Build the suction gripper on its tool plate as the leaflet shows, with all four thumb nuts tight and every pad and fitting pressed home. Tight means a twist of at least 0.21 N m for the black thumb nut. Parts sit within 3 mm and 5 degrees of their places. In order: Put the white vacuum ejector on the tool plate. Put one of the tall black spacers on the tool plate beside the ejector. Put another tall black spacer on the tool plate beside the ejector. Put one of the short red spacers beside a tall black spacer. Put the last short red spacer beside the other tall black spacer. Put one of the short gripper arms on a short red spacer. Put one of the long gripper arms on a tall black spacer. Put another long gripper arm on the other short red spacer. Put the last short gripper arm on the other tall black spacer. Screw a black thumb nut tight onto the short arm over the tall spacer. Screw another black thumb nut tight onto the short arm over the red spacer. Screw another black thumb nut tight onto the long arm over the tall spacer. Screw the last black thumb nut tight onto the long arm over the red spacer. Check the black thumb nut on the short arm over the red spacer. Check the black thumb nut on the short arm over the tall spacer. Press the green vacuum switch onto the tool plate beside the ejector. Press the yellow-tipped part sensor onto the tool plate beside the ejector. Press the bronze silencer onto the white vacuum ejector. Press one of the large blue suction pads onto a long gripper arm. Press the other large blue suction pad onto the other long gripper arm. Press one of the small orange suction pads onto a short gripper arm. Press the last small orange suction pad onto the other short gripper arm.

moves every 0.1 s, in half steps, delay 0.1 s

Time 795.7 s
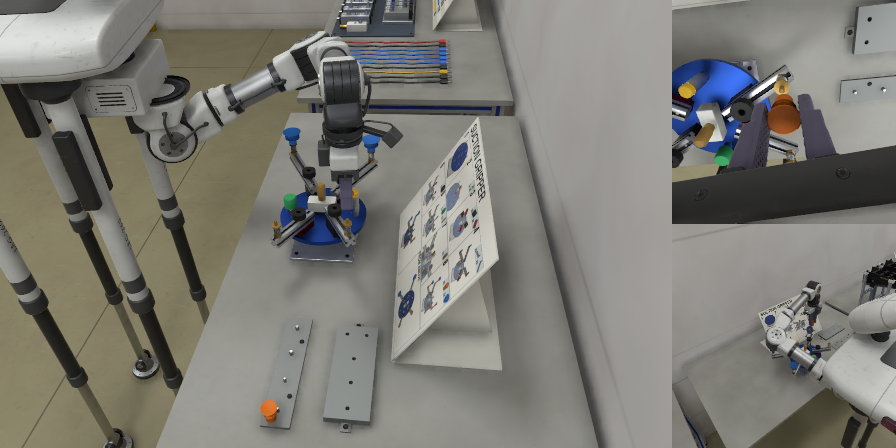C539 R499652457500600500500500400026e484618543

R500510500
R498510499
hold
R500504498
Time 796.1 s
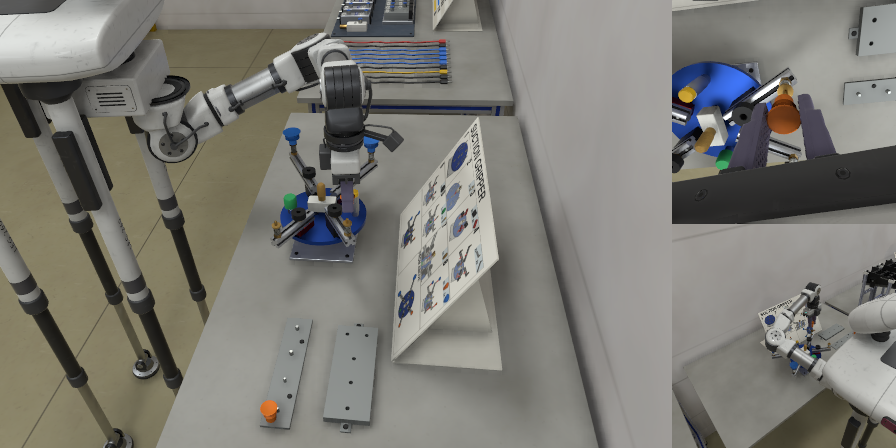C539 R499655457500600500500500400026e484619543

R500502500
hold
hold
hold
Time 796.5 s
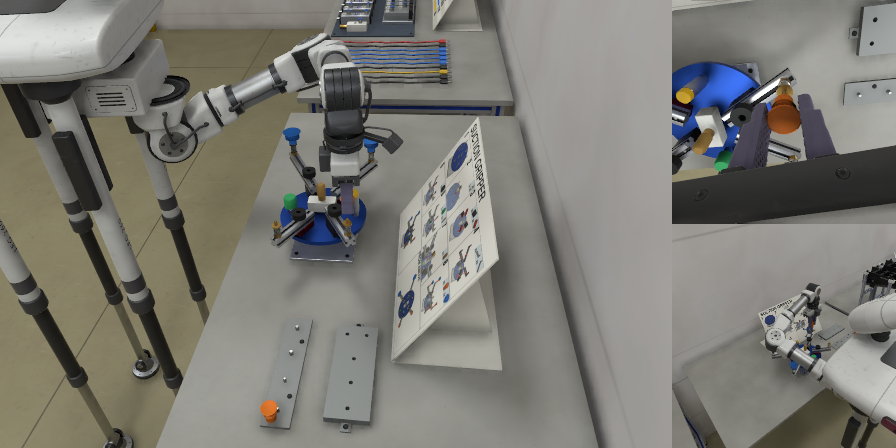C539 R499655457500600500500500400026e484619543

R498504499
R496508499
R496512499
R498512500
R500512500
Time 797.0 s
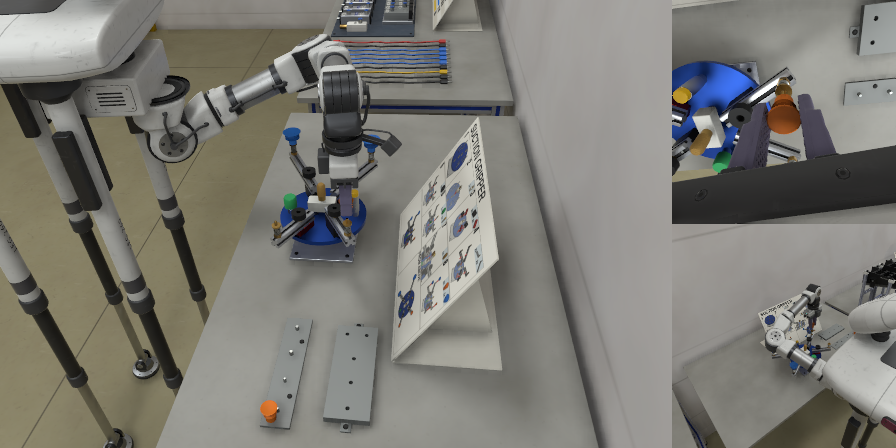C539 R498656457500600500500500400026e484620544

R502510500
R500506500
R500504500
hold
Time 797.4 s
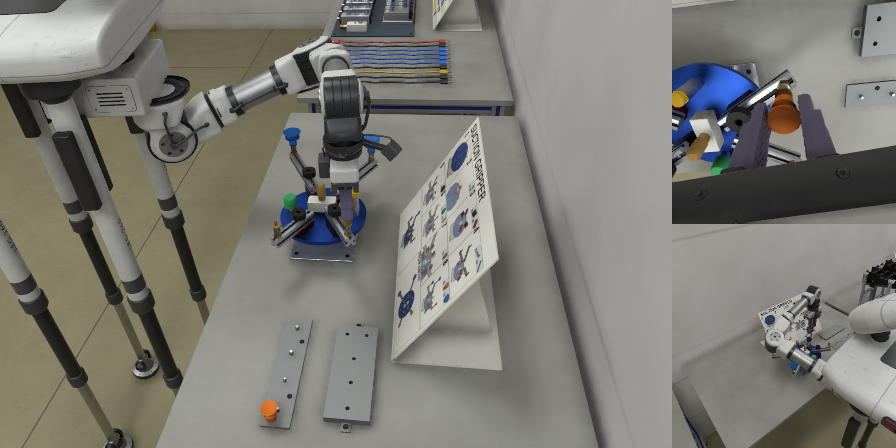C539 R498659457500600500500500400026e484621544

hold
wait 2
R500504500
hold
R500506500
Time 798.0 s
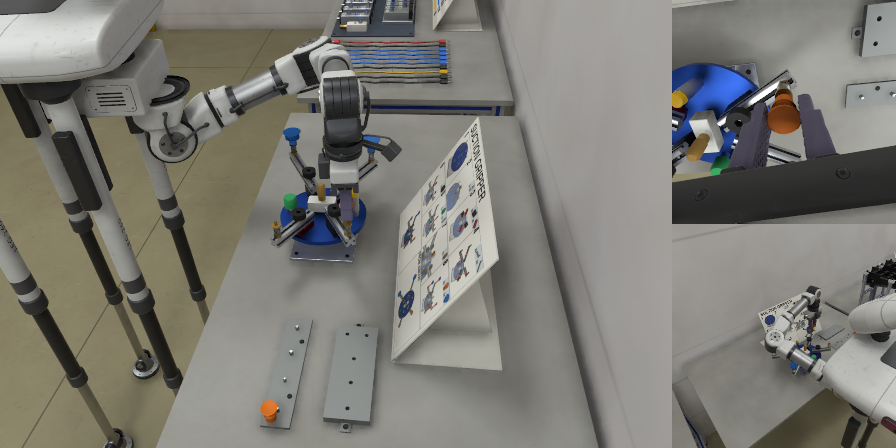C539 R498659457500600500500500400026e484621544

R500504500
R500506500
hold
R500506500
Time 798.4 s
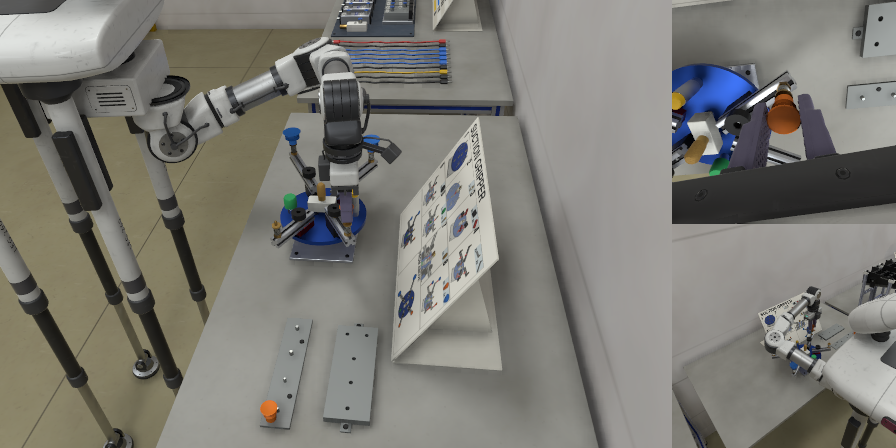C539 R498660457500600500500500400026e485621544

R500506500
R500506502
R500504502
R500504500
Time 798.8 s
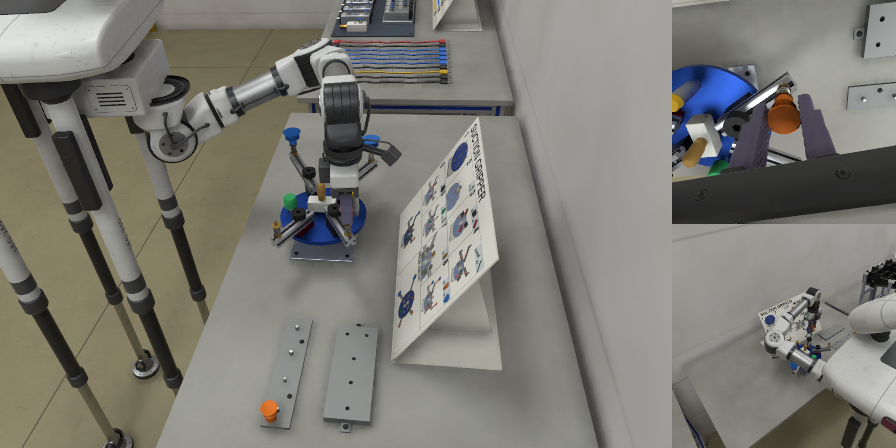C539 R498661457500600500500500400026e485622544

R500504500
R500506500
R500506500
R500506500
